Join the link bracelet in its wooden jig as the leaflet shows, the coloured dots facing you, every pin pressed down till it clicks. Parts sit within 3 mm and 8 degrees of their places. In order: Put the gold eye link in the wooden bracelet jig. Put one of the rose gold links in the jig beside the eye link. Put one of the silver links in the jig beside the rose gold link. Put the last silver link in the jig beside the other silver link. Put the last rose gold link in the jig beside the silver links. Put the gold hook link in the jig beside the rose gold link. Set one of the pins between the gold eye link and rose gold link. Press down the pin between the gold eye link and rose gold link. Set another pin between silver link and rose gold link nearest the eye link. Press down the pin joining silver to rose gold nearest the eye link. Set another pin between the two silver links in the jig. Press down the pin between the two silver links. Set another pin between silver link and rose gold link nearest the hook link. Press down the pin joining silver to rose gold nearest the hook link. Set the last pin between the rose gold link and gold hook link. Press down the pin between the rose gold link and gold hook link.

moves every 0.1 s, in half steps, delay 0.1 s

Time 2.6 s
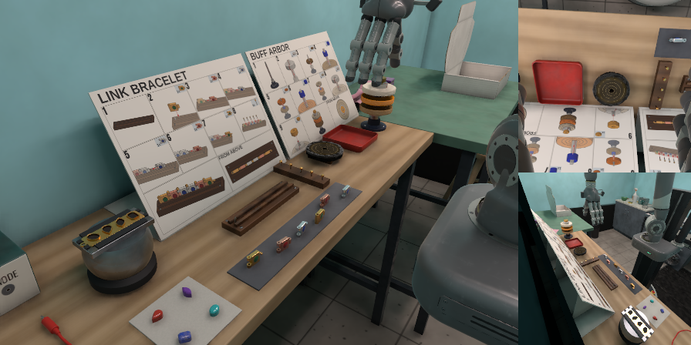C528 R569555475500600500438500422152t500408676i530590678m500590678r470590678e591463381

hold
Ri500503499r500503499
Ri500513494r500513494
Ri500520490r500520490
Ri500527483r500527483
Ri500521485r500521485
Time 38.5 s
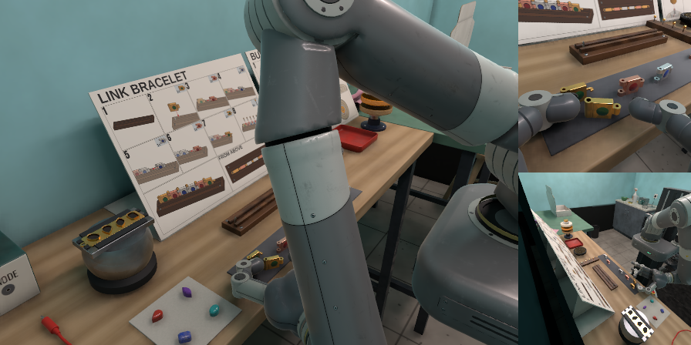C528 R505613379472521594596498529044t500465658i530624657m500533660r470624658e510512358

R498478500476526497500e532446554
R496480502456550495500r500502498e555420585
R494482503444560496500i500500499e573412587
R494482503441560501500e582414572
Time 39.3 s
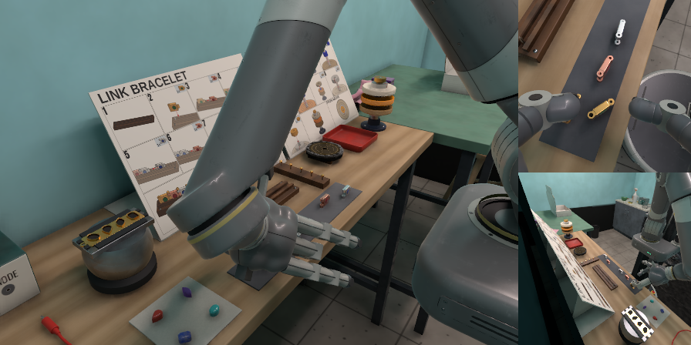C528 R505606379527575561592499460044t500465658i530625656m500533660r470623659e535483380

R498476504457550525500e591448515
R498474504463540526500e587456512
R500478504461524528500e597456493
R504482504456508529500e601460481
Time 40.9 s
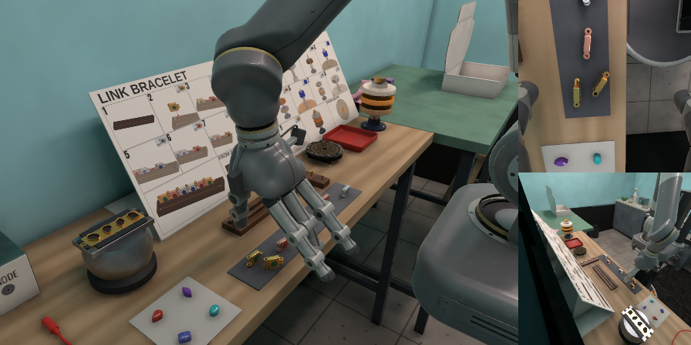C528 R505600379514599507573494431147t500415678i530625657m500585680r470623659e569466379

Rm500504499
Rt500499499m500499500r500502498
R500500502498502502500t500509499m500489500
R500500502498506502500t500511500m500488500
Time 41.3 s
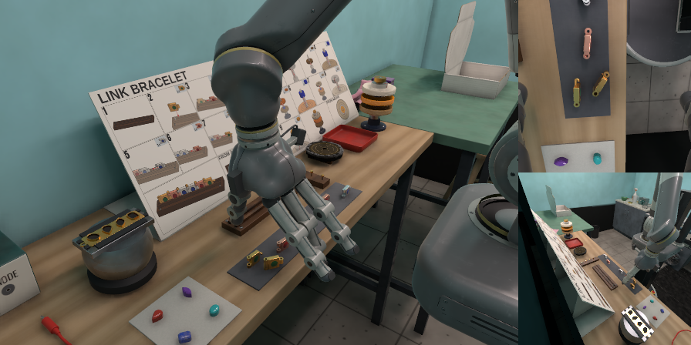C528 R505600379514599507572494431152t500409676i530625657m500588678r470622659e569466379

R500502502498512502500t500511499m500490499
R500504500496518502500t500509499m500490499
R500504500494522503500t500507500m500489500
R500502502494524503500t500506500m500488500
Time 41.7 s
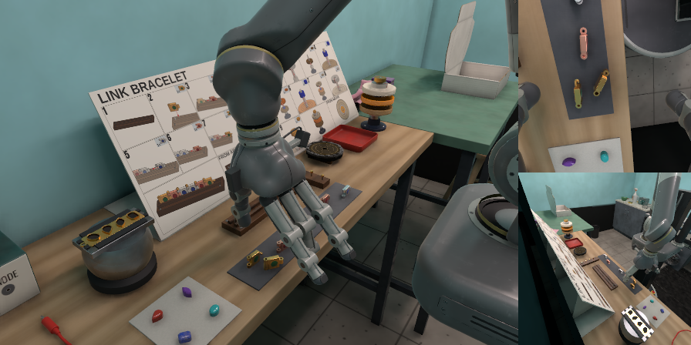C528 R504600379513599502565494424126t500423676i530625657m500572678r470622660e569466380

R500500502494524503500t500506500m500487500
R500500502493524505500t500507500m500488500
R502500502495526506500t500508499m500488500
R500500500495526506500t500509499m500488500
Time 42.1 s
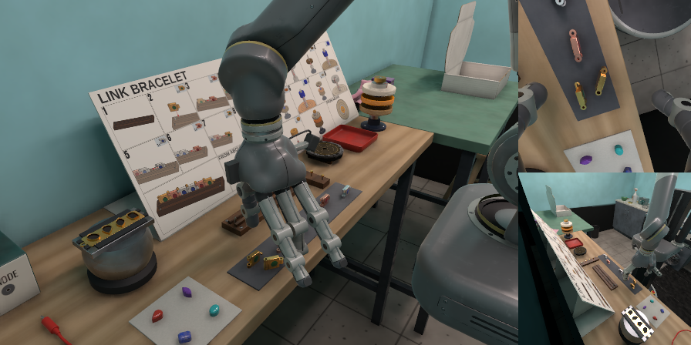C528 R504601379509599496549492413104t500430676i530625657m500557678r470622660e571466380

R500502500493524505500t500509500m500488500
R500504502496520504500t500509500m500488500
R502510502496516504500t500510500m500488500
R500516500498510504500t500510500m500488500
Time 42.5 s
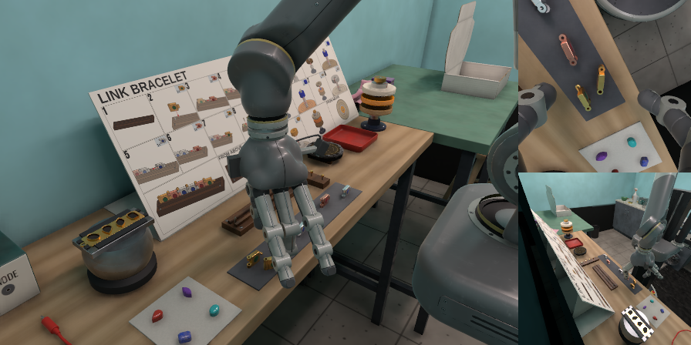C528 R504601379505599491534490406079t500440676i530625657m500543678r470622660e573465379

R500512500500506502500t500510500m500488500
Rt500512500m500488500
Rt500512500m500488500
R500500500t500512500m500495500
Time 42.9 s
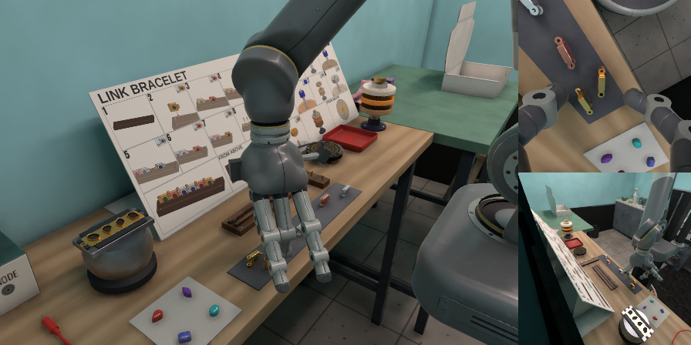C528 R504603379503599490530490405052t500453676i530625657m500528678r470622660e572465380

Rt500512500m500495500
Rt500512500m500496500
Rt500512500
Rt500512500
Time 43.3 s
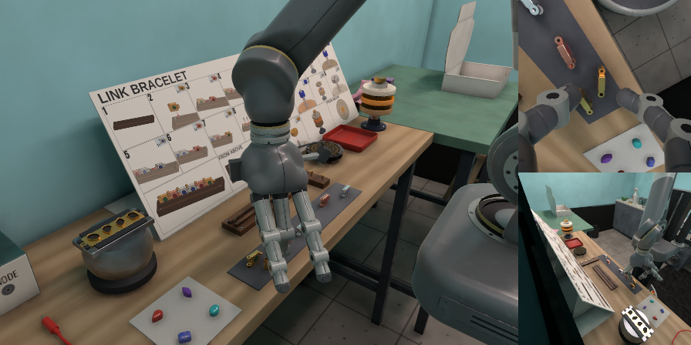C528 R504603379503599490530490405032t500466676i530625657m500522678r470622660e572465380

Rt500502499i500499501m500496499
Rt500503498i500495505m500492497r500500499
Rt500501500i500500501m500499500r500503497
Rt500505499i500499501m500497499r500502498
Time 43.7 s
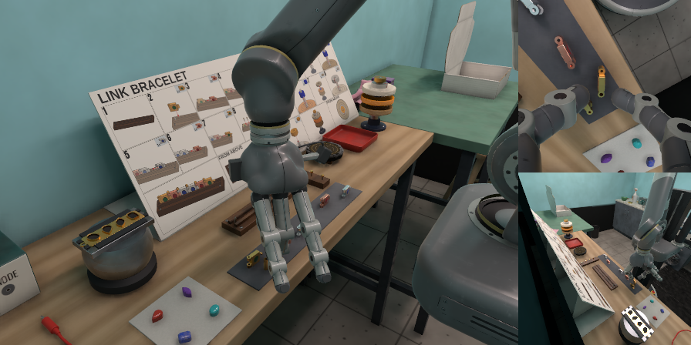C528 R504603379503599490530490405021t500473675i530624658m500517677r470621660e572465380

R500514500t500507499i500497503m500494498r500500499
R500536502t500502501i500502498m500504501r500505495
R500538502498500500500t500499501i500503497m500503501r500506495
R500524500t500500501m500507502
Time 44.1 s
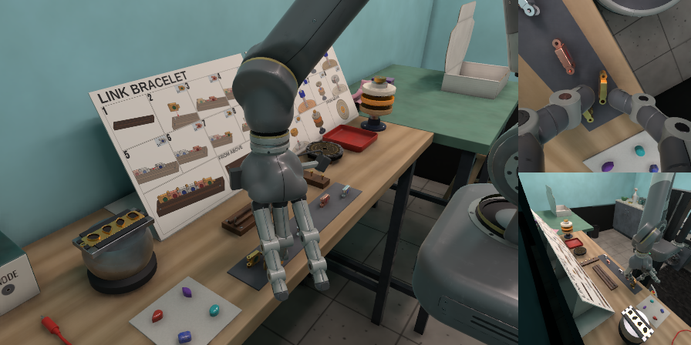C528 R504607380504599490530490405013t500478675i530621660m500514676r470617664e569467383

R502510500r500505496
Rr500503497
hold
hold
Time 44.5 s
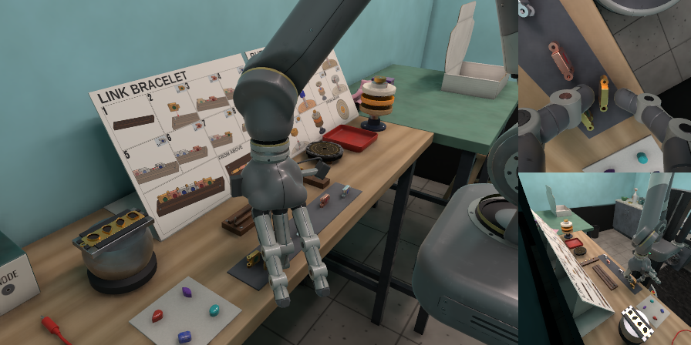C528 R504611380504599490530489405019t500477676i530625657m500520678r470623658e567468385

R500500500
Rt500504500m500496500
hold
Rt500504500m500496500
Rt500504500m500496500
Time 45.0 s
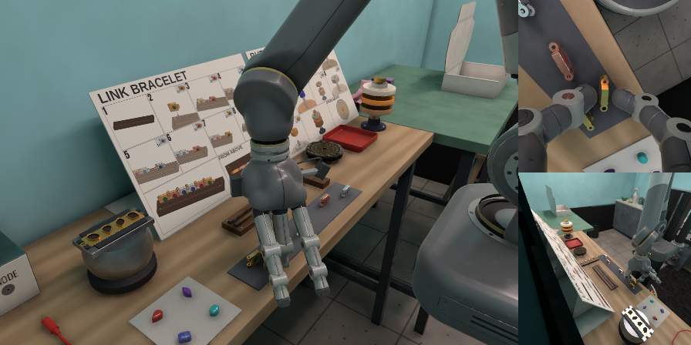C528 R504611380503599490530489405014t500480676i530625657m500518678r470625657e567468385

Rt500504500m500496500
Rt500504500m500496500
Rt500504500m500496500
Rt500499500m500499500
Rt500503499i500498502m500495498r500498502
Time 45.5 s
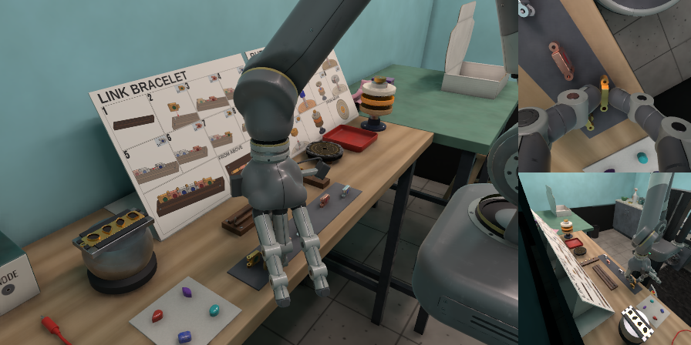C528 R504611380503599490530489405005t500485676i530625657m500513678r470625657e567468385

Rt500506497i500493506m500490495r500493506
Rt500508496i500493506m500488494r500493506
Ri500492506m500489495r500492506
R500486500t500508497i500492506m500489496r500492506
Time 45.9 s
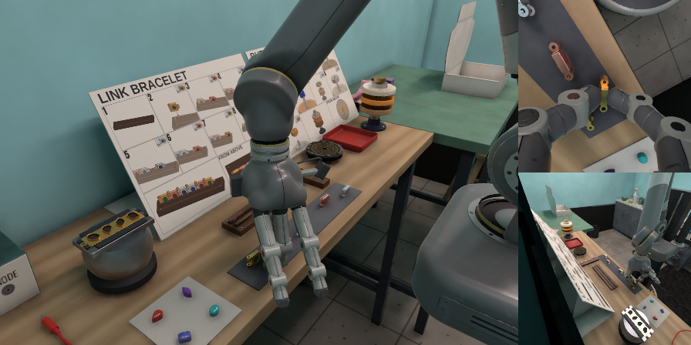C528 R504611380503599490530489405003t500485675i530619661m500512677r470620661e567468385

R500466500i500492506r500492506
R497454508500496500500i500492505r500492505
R492452519500490500500i500492505r500492505
R482460534500482500500i500492505m500488495r500492505
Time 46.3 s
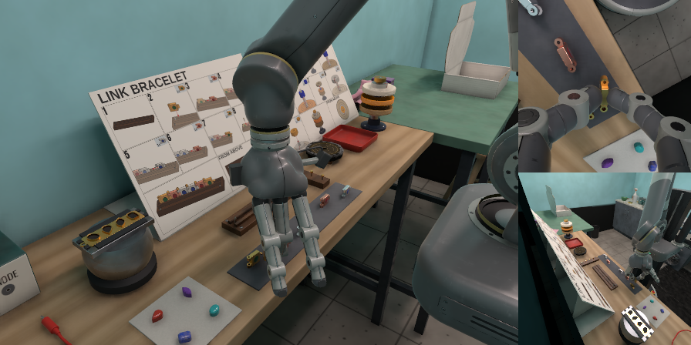C528 R504604380503599490532489406003t500486675i530610668m500512677r470610668e571466382

R474468549500474500500i500492505r500492505
R472480555500470498500i500493504r500492504
R471492557500470498500
R471498557500470500500
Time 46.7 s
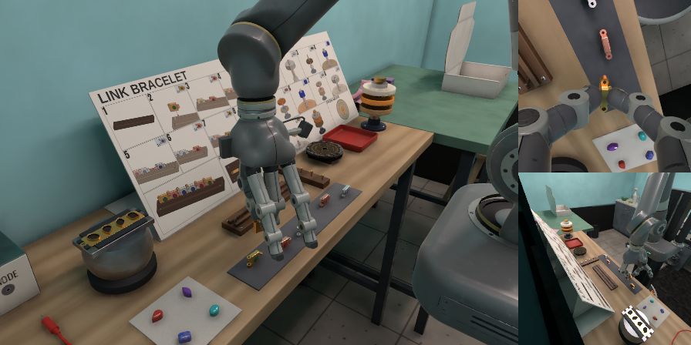C528 R500597388504599490546489412003t500486675i530601674m500512677r470602673e571466384

R473500557500470500500i500498500r500497501
R473500555502470500500
R472502555502470500500i500498501r500498501
R476500548500474500500i500498501
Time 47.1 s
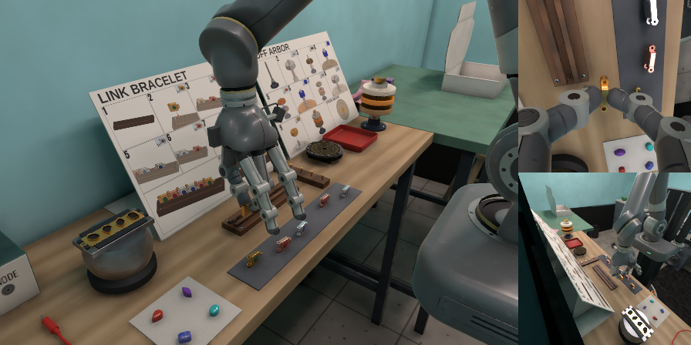C528 R493597403508599492567489427003t500486675i530597675m500512677r470595676e566470393

R482500538500480500500
R489500523502488502500
hold
hold
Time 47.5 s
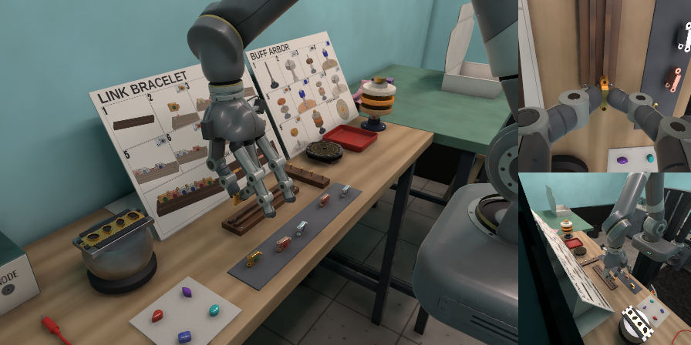C528 R489597411509599493578489438003t500486675i530595676m500512677r470595676e563473399

hold
R500502500
R500518498
R500534498502500500500
